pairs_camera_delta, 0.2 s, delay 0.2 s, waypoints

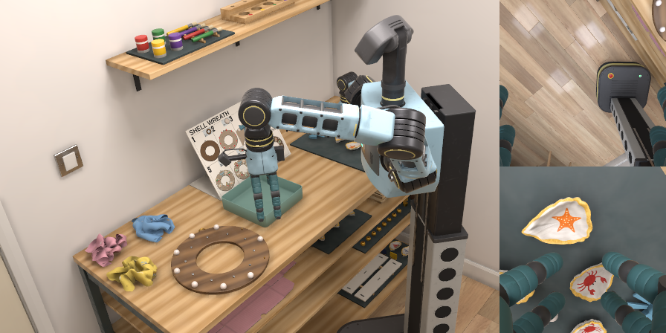R 411 -166 2353, 10 77 63, -99 10 2, 30, tips 18 -23 131, 19 23 131, -19 23 131, -19 -23 131. L 36 68 1248, 10 84 53, -9 -52 85, 112, tips 19 66 131, 19 -66 131, -19 -66 131, -19 66 131. Base. Camera 1242, -10 -84 -53

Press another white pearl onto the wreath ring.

R: position x=+76 y=-30 z=+38 rotation rx=+1.9 ry=+9.3 rz=+5.1 grip=+1 index index_x=+0 index_y=+0 index_z=+0 middle middle_x=+0 middle_y=+0 middle_z=+0 ring ring_x=+0 ring_y=+0 ring_z=+0 | L: position x=+0 y=+0 z=+0 | base forward=+0 left=+0 turn_left=+0.0
